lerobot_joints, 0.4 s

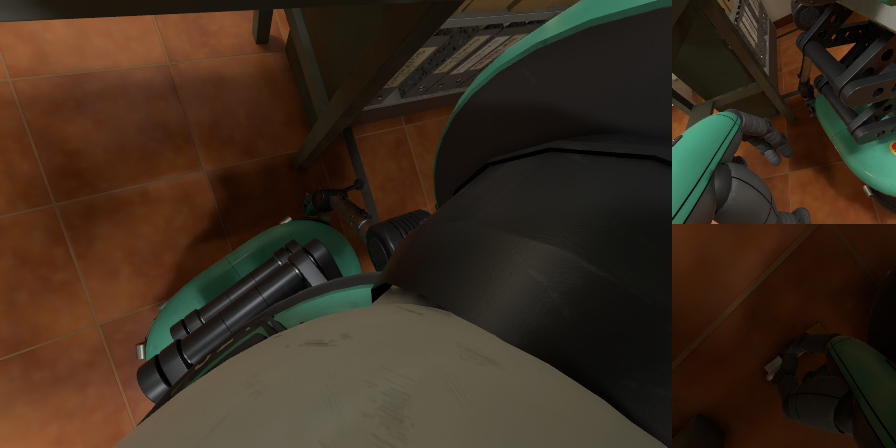R joints 15 0 18 41 16 -20 157, 255 -312 60, 67 -11 -73, -72 12 -68, 0, tips 33 78 94, 29 110 122, 5 40 64, -9 38 59, -22 37 54. L joints 83 119 -59 144 138 -70 -72, 309 260 683, -18 0 -98, 2 100 0, 49, tips 15 -15 124, 24 -79 125, 7 -79 125, -10 -40 66, -21 -39 59. Torso joints 6. Base. Head -40 62. Camera 246 -41 949, -14 -30 -94, -55 -77 33
{"right_j1.pos": 14.9, "right_j2.pos": -0.1, "right_j3.pos": 17.9, "right_j4.pos": 40.6, "right_j5.pos": 16.1, "right_j6.pos": -20.3, "right_j7.pos": 157.4, "right_grip.pos": 0, "right_thumb_x.pos": 33.1, "right_thumb_y.pos": 77.9, "right_thumb_z.pos": 94.3, "right_index_x.pos": 28.9, "right_index_y.pos": 109.7, "right_index_z.pos": 121.5, "right_middle_x.pos": 5.5, "right_middle_y.pos": 40.3, "right_middle_z.pos": 64.2, "right_ring_x.pos": -9.4, "right_ring_y.pos": 37.9, "right_ring_z.pos": 58.7, "right_little_x.pos": -21.8, "right_little_y.pos": 37.3, "right_little_z.pos": 54.4, "left_j1.pos": 83.5, "left_j2.pos": 118.9, "left_j3.pos": -59.0, "left_j4.pos": 143.7, "left_j5.pos": 138.0, "left_j6.pos": -69.5, "left_j7.pos": -71.7, "left_grip.pos": 51, "left_thumb_x.pos": 14.9, "left_thumb_y.pos": -14.7, "left_thumb_z.pos": 123.9, "left_index_x.pos": 24.0, "left_index_y.pos": -78.8, "left_index_z.pos": 125.1, "left_middle_x.pos": 6.7, "left_middle_y.pos": -79.2, "left_middle_z.pos": 125.2, "left_ring_x.pos": -9.9, "left_ring_y.pos": -39.8, "left_ring_z.pos": 66.0, "left_little_x.pos": -21.4, "left_little_y.pos": -39.0, "left_little_z.pos": 59.3, "t1.pos": 5.5, "forward.pos": 0.0, "left.pos": 0.0, "turn_left.pos": 0.0, "pan.pos": -40.1, "tilt.pos": 61.9}

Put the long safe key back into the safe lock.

{"right_j1.pos": 17.0, "right_j2.pos": 0.5, "right_j3.pos": 17.6, "right_j4.pos": 36.7, "right_j5.pos": 16.9, "right_j6.pos": -18.6, "right_j7.pos": 156.7, "right_grip.pos": 0, "right_thumb_x.pos": 33.1, "right_thumb_y.pos": 77.8, "right_thumb_z.pos": 94.3, "right_index_x.pos": 28.7, "right_index_y.pos": 110.3, "right_index_z.pos": 121.7, "right_middle_x.pos": 5.5, "right_middle_y.pos": 40.3, "right_middle_z.pos": 64.1, "right_ring_x.pos": -9.4, "right_ring_y.pos": 38.0, "right_ring_z.pos": 58.7, "right_little_x.pos": -21.7, "right_little_y.pos": 37.3, "right_little_z.pos": 54.0, "left_j1.pos": 83.5, "left_j2.pos": 118.9, "left_j3.pos": -59.1, "left_j4.pos": 143.7, "left_j5.pos": 138.0, "left_j6.pos": -69.5, "left_j7.pos": -71.7, "left_grip.pos": 51, "left_thumb_x.pos": 15.0, "left_thumb_y.pos": -15.2, "left_thumb_z.pos": 123.9, "left_index_x.pos": 24.0, "left_index_y.pos": -79.0, "left_index_z.pos": 125.1, "left_middle_x.pos": 6.6, "left_middle_y.pos": -79.3, "left_middle_z.pos": 125.2, "left_ring_x.pos": -9.6, "left_ring_y.pos": -40.4, "left_ring_z.pos": 65.2, "left_little_x.pos": -21.4, "left_little_y.pos": -39.0, "left_little_z.pos": 59.4, "t1.pos": 5.5, "forward.pos": 0.0, "left.pos": 0.0, "turn_left.pos": 0.0, "pan.pos": -40.2, "tilt.pos": 61.9}
